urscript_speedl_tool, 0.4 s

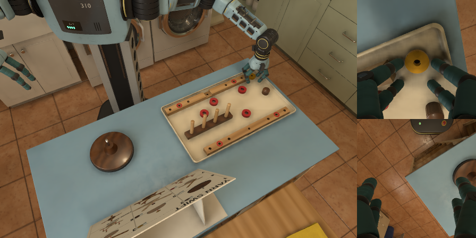R -528 583 526, 0 100 0, 100 0 -6, 112, tips 19 -66 131, 19 66 131, -19 66 131, -19 -66 131. L 359 869 809, 0 100 0, 99 0 12, 38, tips 19 29 131, 19 -26 131, -19 -28 131, -19 25 131. Base. Camera 1689, 0 83 55, 100 -1 0

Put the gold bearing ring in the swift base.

speedl(in_tool([0.000, 0.000, 0.000, 0.00, 0.00, 0.00]), a=5) # right
rq_move(0) # right
set_thumb([0.000, 0.000, 0.000]) # right
set_index([0.000, 0.000, 0.000]) # right
set_middle([0.000, 0.000, 0.000]) # right
set_ring([0.000, 0.000, 0.000]) # right
speedl(in_tool([0.000, 0.000, 0.000, 0.00, 0.00, 0.00]), a=5) # left
rq_move(212) # left
set_thumb([0.000, -0.003, 0.001]) # left
set_index([0.000, 0.004, 0.000]) # left
set_middle([0.000, -0.010, 0.001]) # left
set_ring([0.000, -0.011, 0.000]) # left
set_base([0.000, 0.000, 0.000])
